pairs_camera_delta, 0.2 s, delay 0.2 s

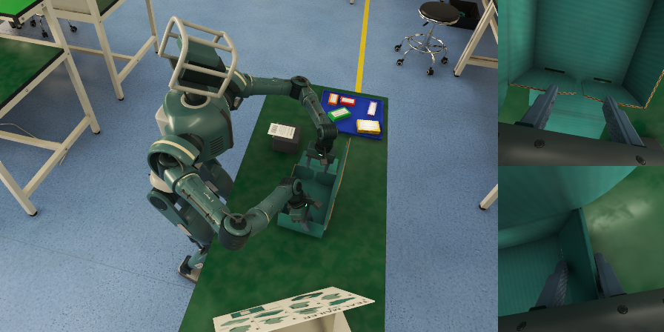R 225 217 1363, 39 71 58, -34 70 -63, 37. L 280 8 1496, -6 65 76, -94 -29 18, 62. Base. Camera 1215, 3 -65 -76

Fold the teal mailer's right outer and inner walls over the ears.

R: position x=-4 y=+20 z=+9 rotation rx=+0.4 ry=-0.5 rz=+0.2 grip=-25 | L: position x=-2 y=+10 z=+13 rotation rx=+0.5 ry=-0.6 rz=+0.7 grip=+2 | base forward=+0 left=+0 turn_left=+0.0
